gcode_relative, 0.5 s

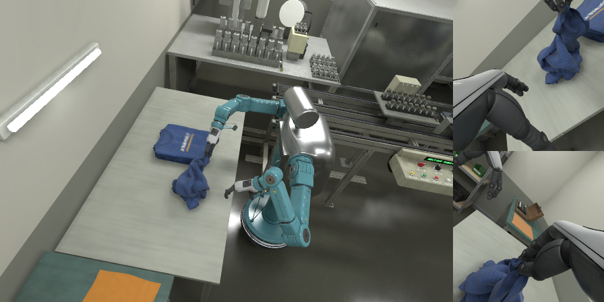R 547 161 265, 14 32 -94, 27 90 34, 0, tips 14 36 125, 22 49 125, 5 51 124. L 377 376 243, 0 0 -100, -100 0 0, 96, tips 15 12 123, 21 -106 124, 4 -106 125. Base. Camera 516 1019 1219, -4 -68 -73, -99 -7 13

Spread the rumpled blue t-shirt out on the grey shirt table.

T1 G91 G1 X21.7 Y15.7 Z72.2 A8.4 B-2.6 C-5.5 S0.0
